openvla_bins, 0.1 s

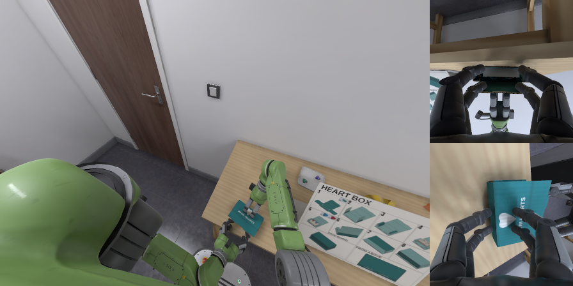R 174 320 690, -24 84 48, -59 27 -76, 34, tips 18 -24 146, 18 27 147, -18 26 147, -18 -25 147. L 104 394 648, 55 -13 83, -77 -47 43, 56, tips 19 36 147, 18 -36 147, -18 -36 147, -18 36 147. Base. Head 24 47. Camera 775, 0 -68 -73

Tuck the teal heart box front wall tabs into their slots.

128 129 128 128 128 128 66 128 128 128 128 128 128 128 127 127 128 128 128 124 129 122 117 121 135 114 128 128 128 128 128 128 128 128 128 128 128 127 128 128 128 128 128
